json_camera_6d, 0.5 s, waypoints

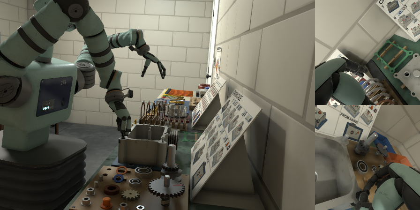R -115 101 933, -6 98 18, 48 19 -86, 1, tips 16 29 90, 16 46 93, 6 38 53. L -22 -140 1350, -6 98 18, -99 -8 11, 81, tips 13 10 103, 18 -89 104, 3 -90 105. Camera 1241, 6 -98 -18
{"right": {"position": [-0.115, 0.101, 0.933], "rotation": [0.876, -0.034, 0.481, 0.479, 0.189, -0.858], "gripper": 0.001, "thumb": [0.016, 0.029, 0.090], "index": [0.016, 0.046, 0.093], "middle": [0.006, 0.038, 0.053]}, "left": {"position": [-0.022, -0.140, 1.350], "rotation": [-0.122, 0.171, -0.978, -0.991, -0.080, 0.110], "gripper": 0.081, "thumb": [0.013, 0.010, 0.103], "index": [0.018, -0.089, 0.104], "middle": [0.003, -0.090, 0.105]}}

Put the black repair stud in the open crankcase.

{"right": {"position": [-0.111, 0.101, 0.934], "rotation": [0.243, -0.162, 0.956, 0.968, 0.106, -0.227], "gripper": 0.007, "thumb": [0.015, 0.023, 0.090], "index": [0.017, 0.053, 0.092], "middle": [0.006, 0.037, 0.054]}, "left": {"position": [-0.023, -0.140, 1.349], "rotation": [-0.122, 0.172, -0.978, -0.991, -0.080, 0.110], "gripper": 0.081, "thumb": [0.013, 0.010, 0.103], "index": [0.018, -0.089, 0.104], "middle": [0.003, -0.090, 0.105]}}
